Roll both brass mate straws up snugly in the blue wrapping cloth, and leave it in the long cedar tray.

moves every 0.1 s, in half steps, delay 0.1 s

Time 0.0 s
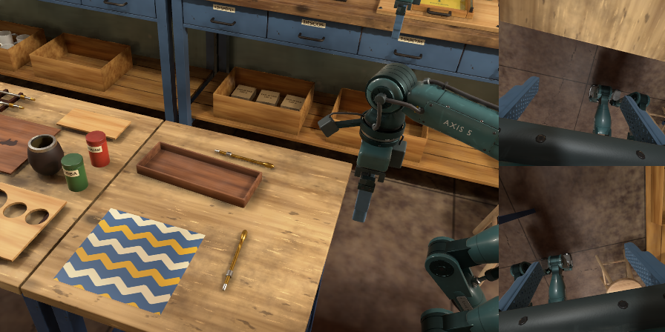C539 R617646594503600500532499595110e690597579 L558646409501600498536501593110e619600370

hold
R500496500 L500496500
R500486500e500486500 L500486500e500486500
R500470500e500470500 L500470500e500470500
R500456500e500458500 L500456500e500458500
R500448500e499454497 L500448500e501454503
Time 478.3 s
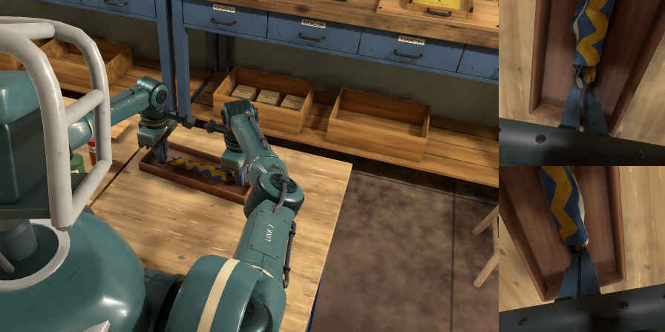C539 R502699476508599512538486592001e516642402 L450703505503599511457512411002e411640434

L501498498500500500505
hold
L500500500500500500497
hold
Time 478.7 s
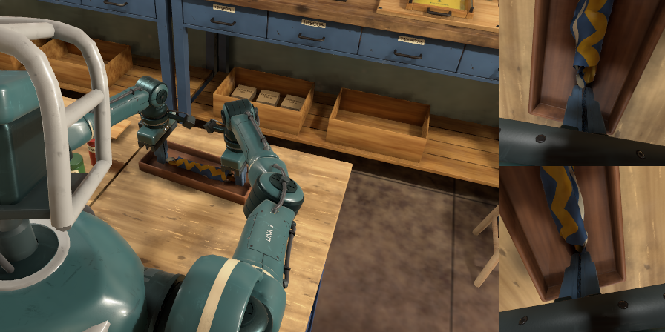C539 R502699476508599512538486592001e516642402 L450702505503599511457511410003e410640434

L501500498
hold
hold
hold
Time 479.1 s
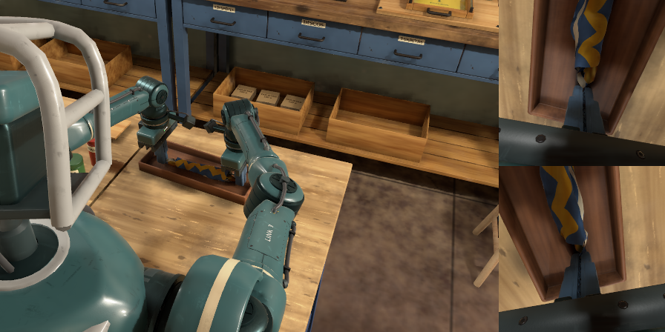C539 R502699476508599512538486592001e516642402 L450703505503599511457511411001e410641434

hold
hold
hold
hold
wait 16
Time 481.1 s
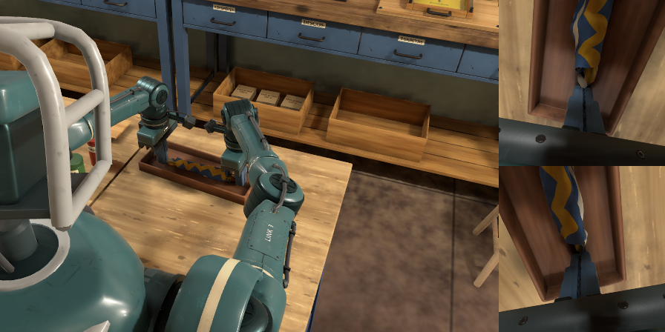C539 R502699476508599512538486592001e516642402 L450703505503599511457511411001e410641434

hold
hold
hold
hold
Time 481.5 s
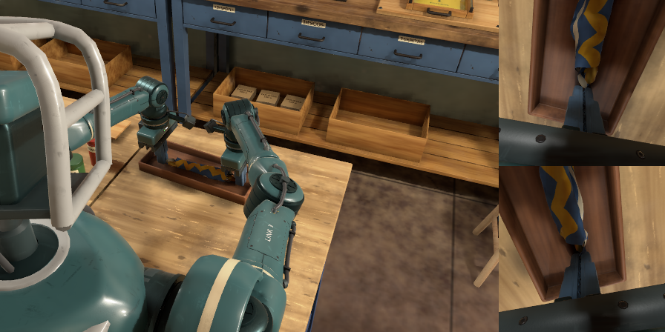C539 R502699476508599512538486592001e516642402 L450703505503599511457511411001e410641434

hold
hold
hold
hold
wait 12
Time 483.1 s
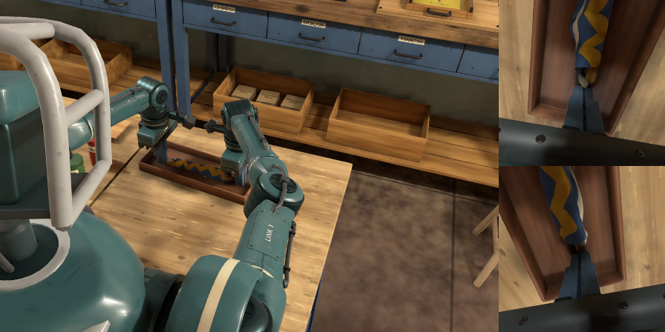C539 R502699476508599512538486592001e516642402 L450703505503599511457511411001e410641434

hold
R502500501 L501500503501500498500
R502500504502502501500 L503498507504500498500
R501500506503502499500 L504498509507498497500
R501500506503502499500 L505500510507498497500
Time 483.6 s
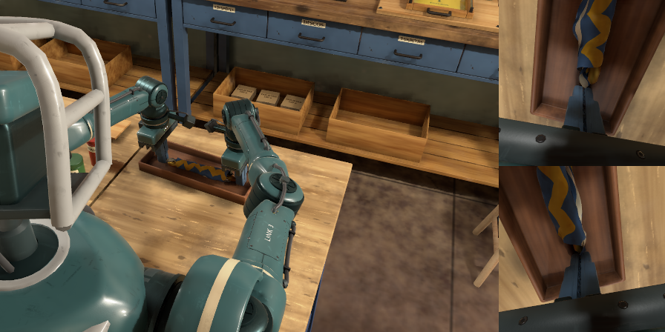C539 R502699477508599512539486591001e516642403 L451702505504599513457513411001e410641434

R501498506503500499500 L505500510505500496500
R504496505504500498500 L505498510505500496500
R504494505504500498500 L505496508507500497500
R504494505 L502494508507500497500
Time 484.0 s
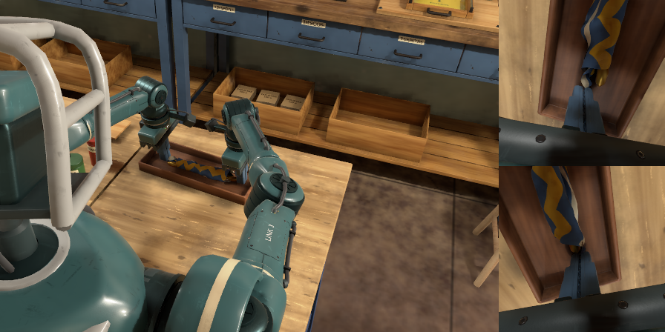C539 R503699478509599514539483591001e516642403 L452702508506598517458518411001e409641434

R503494507503500499500 L500494507506500499500
R501494506504500498500 L503492507504500498500
R502494504504500498500 L504490505504500498500
R502492504504500498500 L503490507504500498500
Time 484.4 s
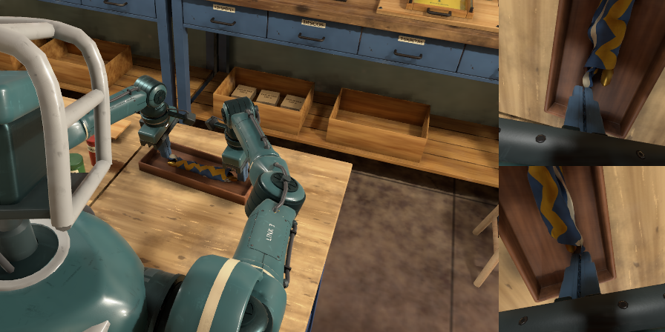C539 R503697479510598516539481590001e516642403 L453700509508598520458522412001e407641435

R501490503 L501490506506500499500
R501490503503500499500 L502490504506500499500
R501492503503500499500 L501492503
R501496503503500499500 L502496501
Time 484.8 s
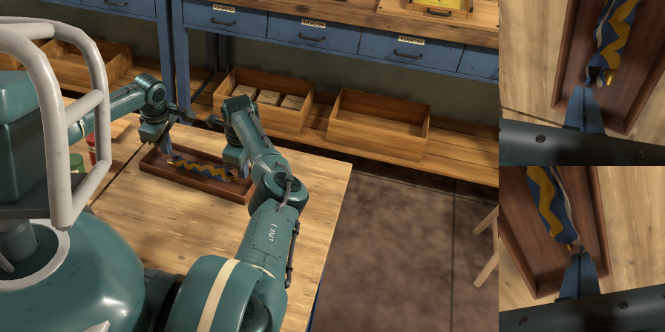C539 R503696480511598519538479590001e517641402 L453698510509597524458525413001e404641435

hold
hold
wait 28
R500498500 L498496499
R499492497499500502500 L498492499497502501500
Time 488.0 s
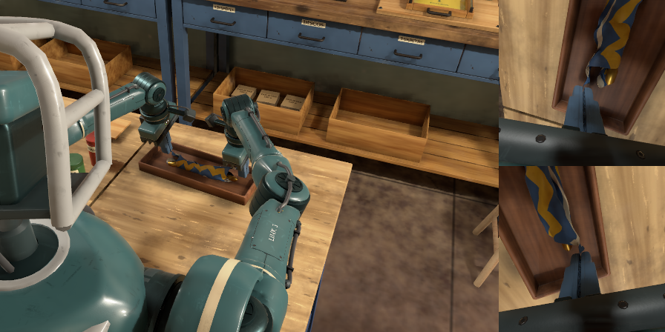C539 R503695480511597519538478590001e518641402 L453698510509597524458525413001e405641435

R499488497497500501500 L498488496
R499488497497500501500 L499488494494500501500
R498490496497500501500 L497488493
R499492494496500502500 L497488493496500502500
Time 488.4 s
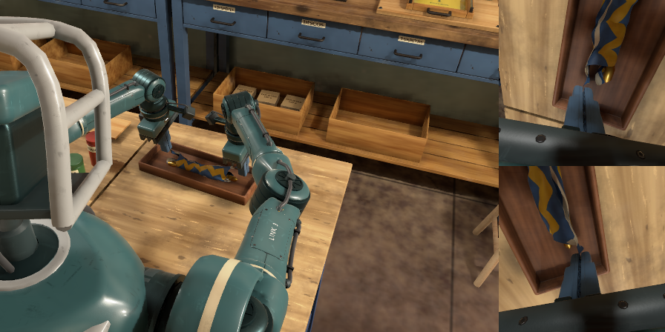C539 R503694479511598518538479590001e518640402 L453696509509597522458523412001e405640436

R498492492496500502500 L495490492495500504500
R497490493496500502500 L497492493493500503500
R498490492496500502500 L498492492493500503500
R496492491494500501500 L496492491493500503500
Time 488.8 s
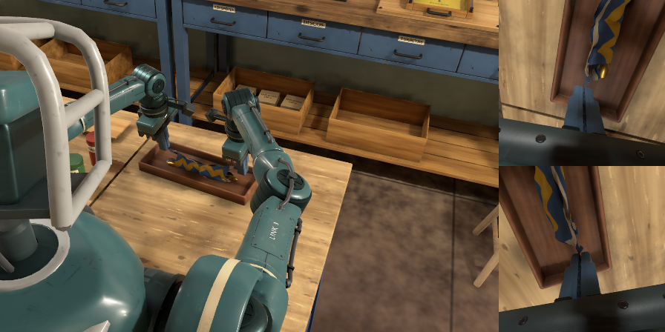C539 R503691478509598515539482590001e518639402 L452694508507598518457519412001e406638436

R496494491494500501500 L495490490493500503500
R494494491494500501500 L496492491493500503500
R495494490496500502500 L496492491493500503500
R495494490495500504500 L496494491493500503500
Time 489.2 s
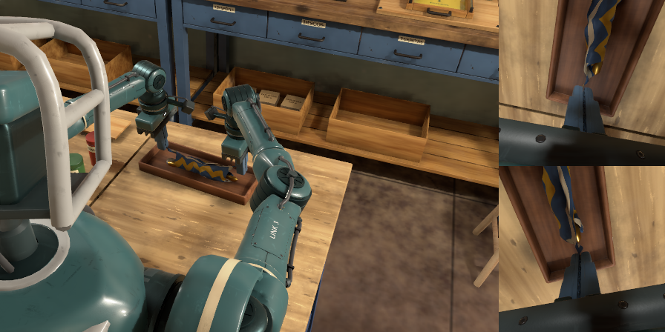C539 R502690476508599511539486591001e518639403 L451692506505599513457514411001e407637436

R498496489493500503500 L495496490494500501500
R495496490494500501500 L496498488494500501500
R495496490494500501500 L495500490493500503500
R495498490496500502500 L496500488495500504500
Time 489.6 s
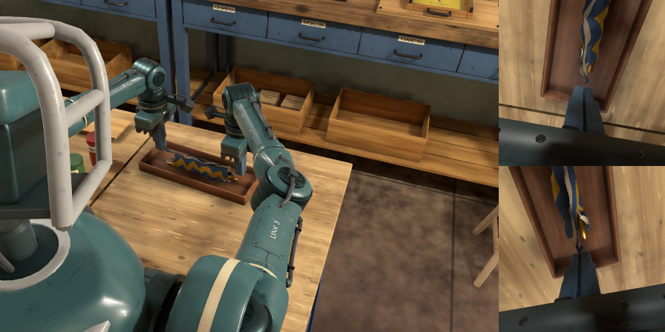C539 R501688474506599508539490592001e519638402 L450691504503600509457510410001e407636436

R495500490496500502500 L496500488496500502500
R494500487496500502500 L493500489496500502500
R494500487494500501500 L494500487494500501500
R496502488494502501500 L497500486494500501500
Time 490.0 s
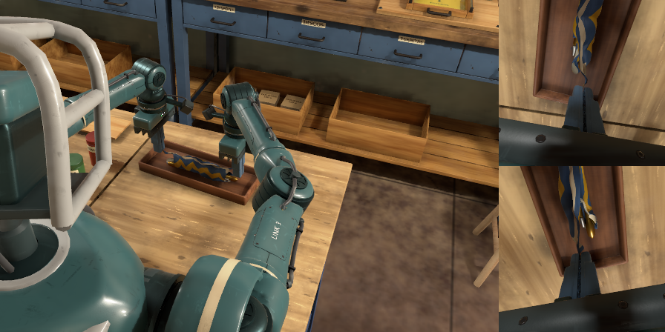C539 R500688472505600505539494592001e520639402 L449691501501600506457506410001e406637436

R493502489496500502500 L496502488496500502500
R494502487496500502500 L496500488496500502500
R496502488 L496502488
R496502488497500501500 L495502490497500501500
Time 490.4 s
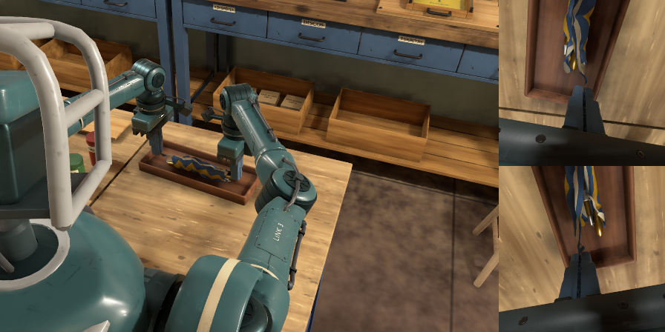C539 R499688469504600502539497592001e521640402 L448691499500600503457502410001e404638436

L495502492
R499500497
hold
hold
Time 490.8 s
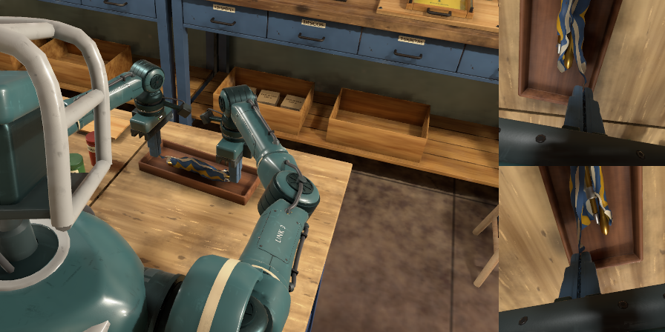C539 R498688468503600501539498592001e522640401 L448692497499600502457501410001e402638436

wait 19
R502500501 L501500503
R503498507 L503500507503500499500
R504498509503500499500 L505500510
R504498512 L504500512503500499500
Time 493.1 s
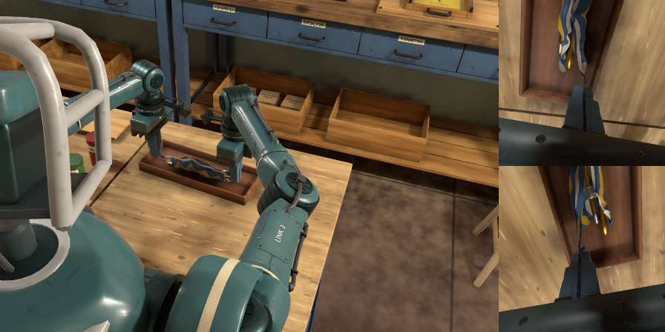C539 R499688468503600501539498592001e521640401 L448692498500600502457502410001e403638436

R505500510503500499500 L504498512503500499500
R504498512504500498500 L504498512506500499500
R504498512506500499500 L506500513
R504498512506500499500 L506502513504500498500
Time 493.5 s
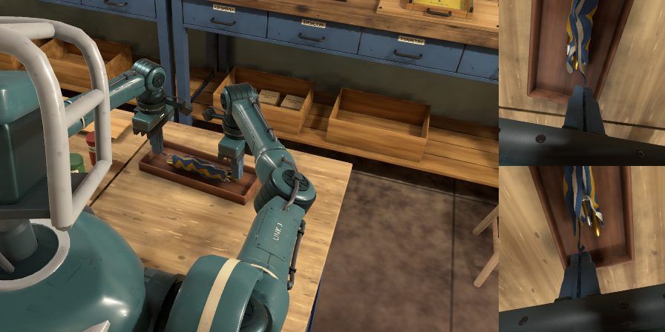C539 R500688470504600503539496592001e520639402 L449691500500600505457504410001e405637436

R507500511504502498500 L506500513504500498500
R504500512504500498500 L504500512506500499500
R504500512504500498500 L504502512507500497500
R506502513506500499500 L506504513507500497500
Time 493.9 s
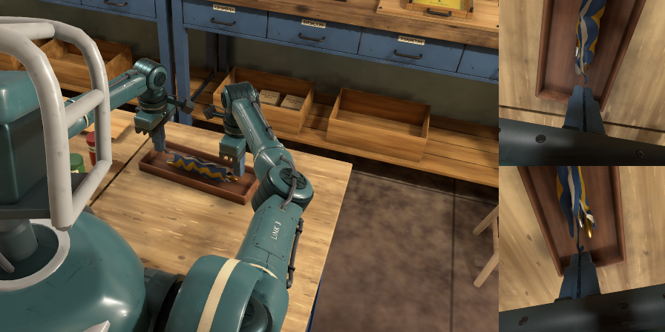C539 R500688473505600506539492592001e519639402 L450691503502600508457508410001e408636435

R506504513507500497500 L504504512507500497500
R504506512507500497500 L506504509507500497500
R504506512507500497500 L504506509507500497500
R504506512507500497500 L505506510508500495500
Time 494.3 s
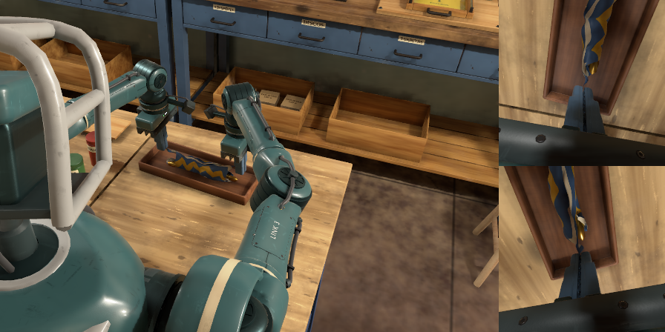C539 R502689475507599510539488591001e518639403 L451692505504599512457513411001e407637435

R505506510507500497500 L504506512508500495500
R504508509507500497500 L502508511507500497500
R504508509507500497500 L504508509507500497500
R505508510507500497500 L504508509507500497500
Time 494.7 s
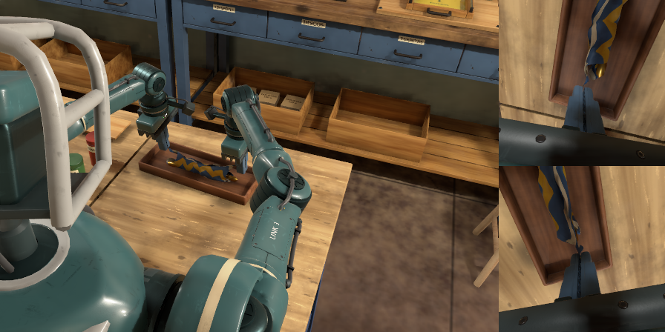C539 R502690478509598515539483590001e518639402 L452693508506598518457519412001e406639436

R505508510 L504508509507500497500
R504508509504500498500 L506508509507500497500
R504508509507500497500 L506508509506500499500
R502508508 L504508509506500499500
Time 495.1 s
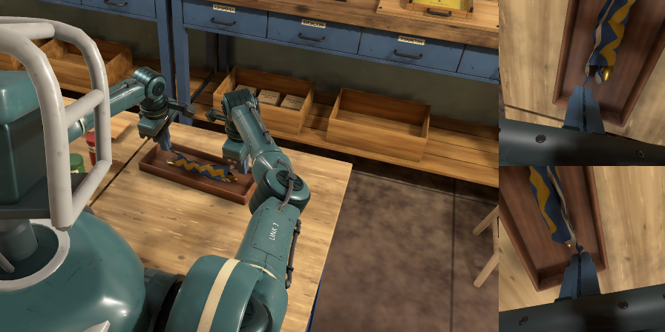C539 R503692480511598518539479590001e518640402 L453695509508597522458523412001e405640436

R503510507504500498500 L503508507504500498500
R502510508504500498500 L503510507504500498500
R503512507506500499500 L504510505504500498500
R502510504 L505510503504500498500
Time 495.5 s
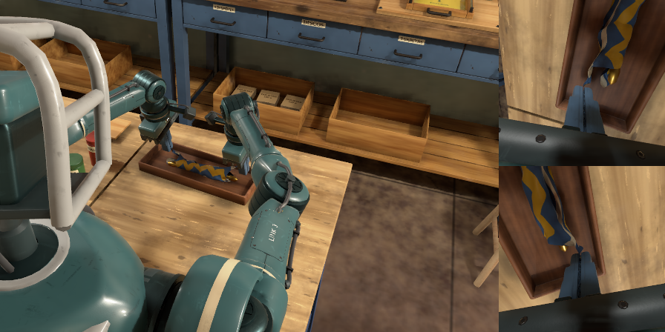C539 R504695481513597522538475589001e518641402 L453697511509596525458527413001e405641435

R503506502503500499500 L502506504
hold
hold
L500500500
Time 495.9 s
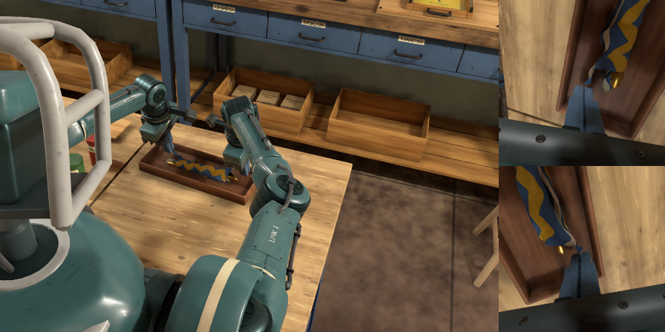C539 R504696482513596524538473589001e518642402 L454698512510596526458528414001e405642435

hold
R502504501 L499504502
R502506504501502498500 L500506504502500501500
R504508505 L501508506
R504506505 L501508506
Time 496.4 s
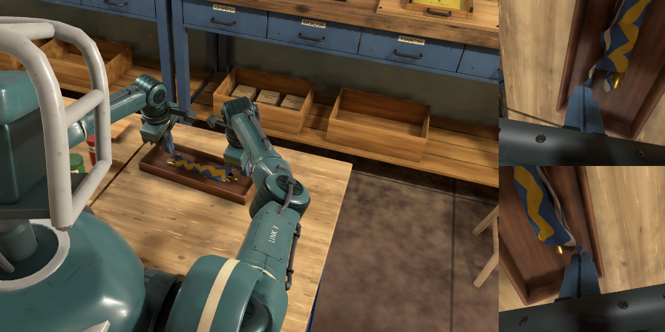C539 R505697482513596524538473588001e518642402 L454699512510596527458529414001e406642435

R503506502 L501508506
R501506503 L501506503
R503506502 L499506502
R502506501 L499506502
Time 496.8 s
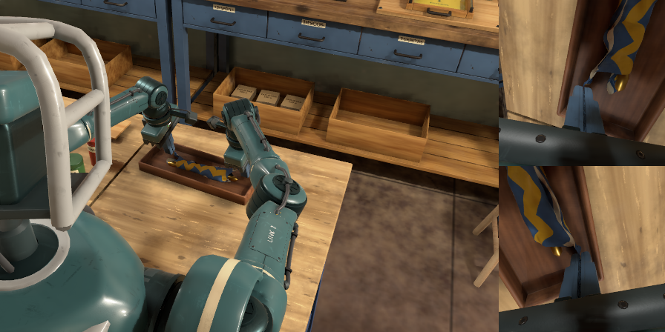C539 R505698483514596524539473588001e517643402 L454700513510596527458529414001e409642434

R501506498 L500506500
R499506497497500501500 L499504497497500501500
R499504497 L498504496
R497502498 L498504496
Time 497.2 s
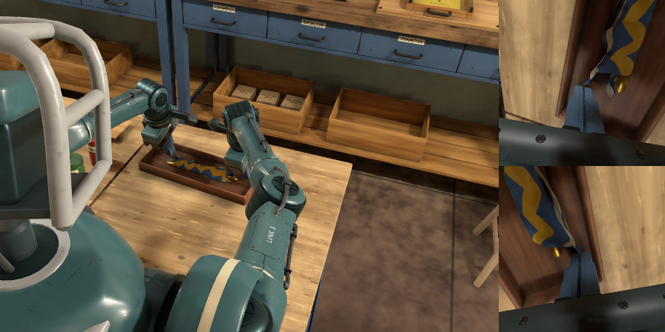C539 R506699482514596523538473588001e516643402 L454702513510596527458528414001e409642434

R499502497
hold
L500500500
R500500500499500502500
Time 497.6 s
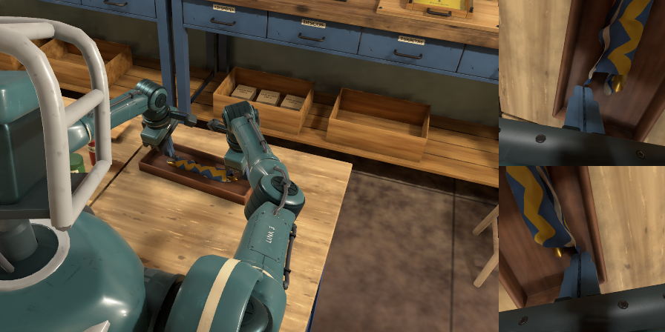C539 R505700482513596523538474589001e516643402 L454702512510596526458528414001e409643434

hold
hold
hold
hold
R500500500 L500500500499500502500
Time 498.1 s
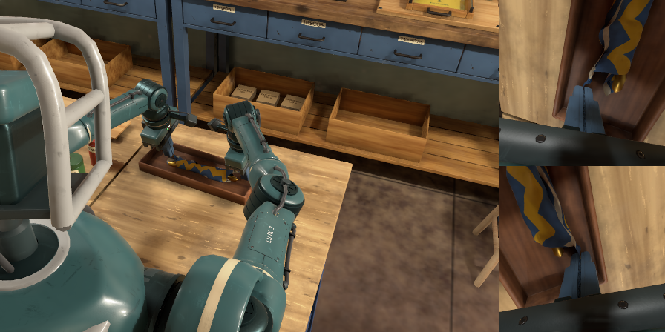C539 R505700482513597522539475589001e516643402 L454702512510596526458528414001e409643434

R502500497498498499500 L497500501497500501500
R503500495 L496500500
R505500496 L494498501
L496500500499500502500
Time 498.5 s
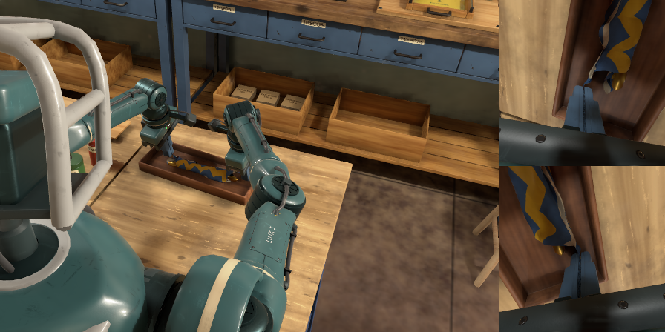C539 R506700481513597521538475589001e516643402 L453702512510596525458527413001e409642434

R504502498 L496500500
R502500497 L497500501497500501500
R502500497 L496500502
R501500498497500501500 L500498500
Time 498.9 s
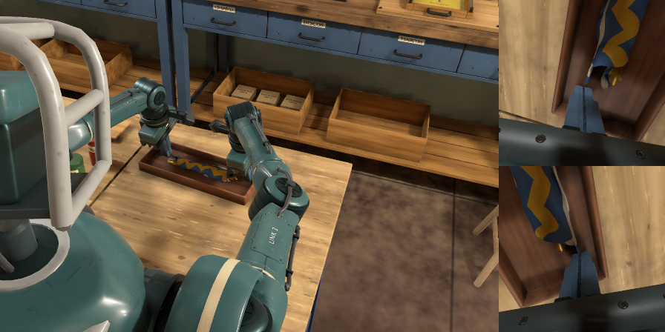C539 R506700481513597522538475589001e518644402 L452702513509597524458525413001e410642434

R501502498
R498500499500500500500 L497502501
hold
hold
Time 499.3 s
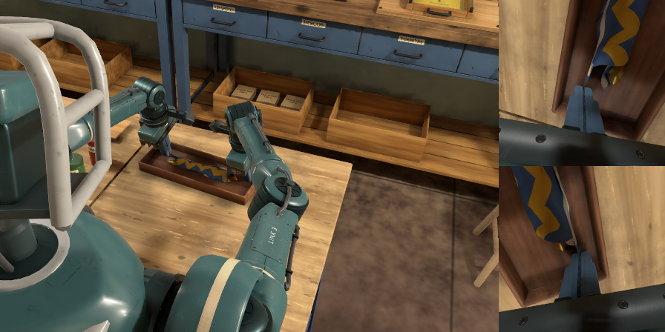C539 R506700481513597521538476589001e518643402 L452702513509597523458525413001e410641434

hold
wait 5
L498500499499500502500
R499500497499500502500
R500502496496500502500 L499500497496500502500
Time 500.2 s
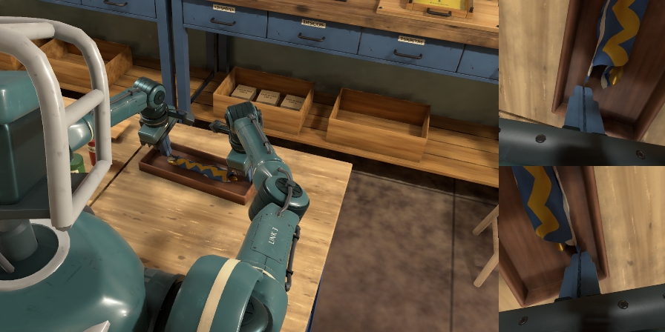C539 R506700480513597521538476589001e518644402 L452702513509597523458525413001e411641434

R500502496495500504500 L498502496
R500502496496500502500 L499500494496500502500
R499502494496502502500 L494502494496500502500
R497502493494502501500 L497500493494500501500
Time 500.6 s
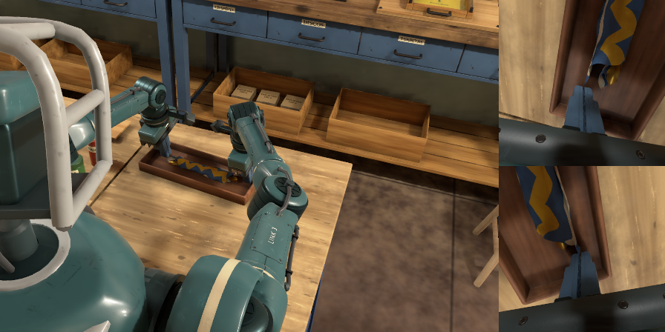C539 R506700480511598518538479590001e517643402 L452702512507598521458522412001e414640433

R498502492493500503500 L497500493
R496502491493500503500 L497500493496500502500
R496502491493500503500 L493502493495500504500
R495500490493500503500 L496500491493500503500
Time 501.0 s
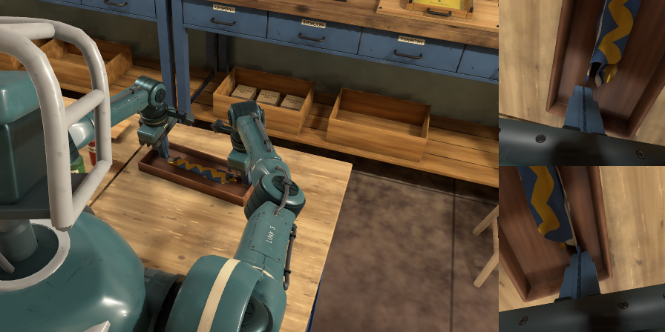C539 R506700478509599514539484591001e516643402 L451703510506598518457519412001e414639433

R496500488493500503500 L495502490493500503500
R496500491493500503500 L495502490493500503500e489504502
R498500492e499494502 L496500488e481506507
R495500492496500502500e499490502 L494502491496498502500e486504503
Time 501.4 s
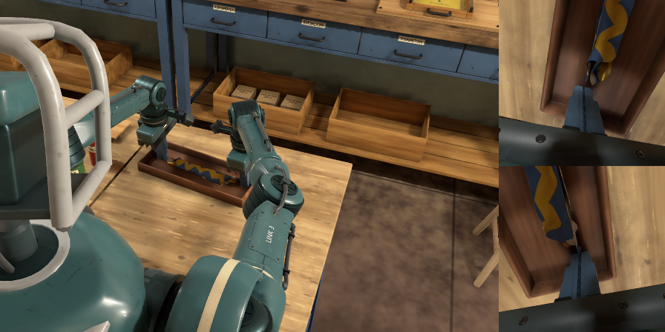C539 R505700476507599509540489591001e515643403 L450703508504599514457514411001e416638433

R501500503500500500500e497502501 L501502503500500500500e503500499
Re493512503 Le507504500
hold
hold
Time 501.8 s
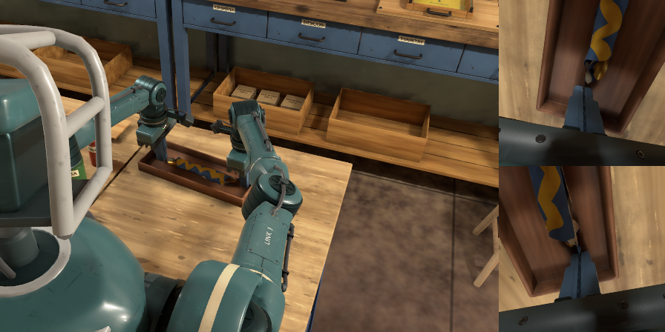C539 R505700476506599508540490591001e515643403 L450703508503599513457513411001e415639433

hold
hold
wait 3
R497498498500502500500 L504500498503502499500
R495498497500504500500 L504500493504504498500
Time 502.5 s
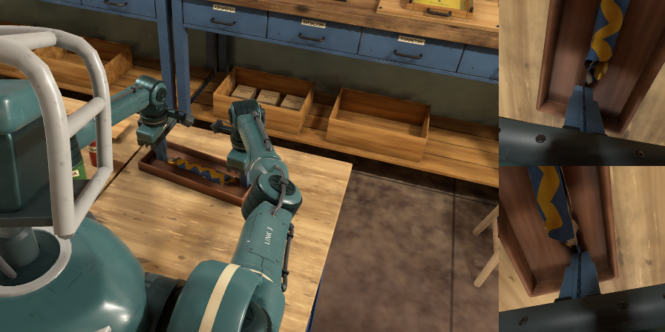C539 R505699476507599508539490591001e515643403 L450703508504599513457513411001e416639433

R494500498501504498500 L503498492504504498500
R493500500503502499500 L504498493
R494500501503500499500 L505498496501500498500
R496500502 L502500497501500498500
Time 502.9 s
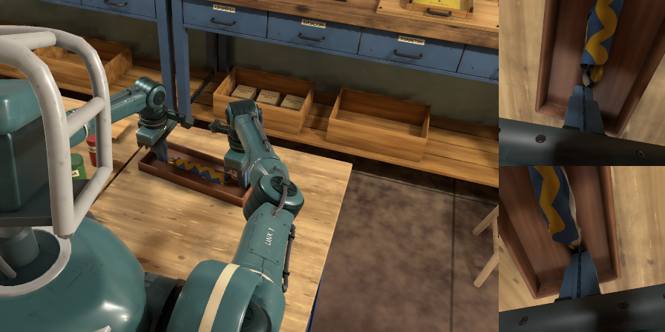C539 R503699476507599509541489590001e516644403 L451702507505599515455516412001e407641435

R496500502501500498500 L500500500
R497500501501500498514 L503500499501500498514
R500500500500500500511 L504498500501500498511
R503500502
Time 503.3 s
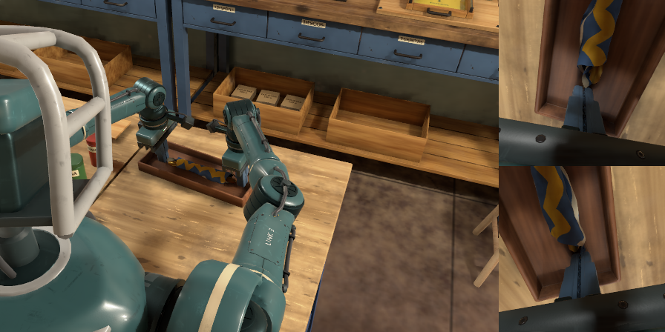C539 R503699476508599510541488590001e516644403 L451702506506599516455517412005e405641436

R501500506
R500500504 L502500501
R498500503 L503500499
R498498503 L506498499
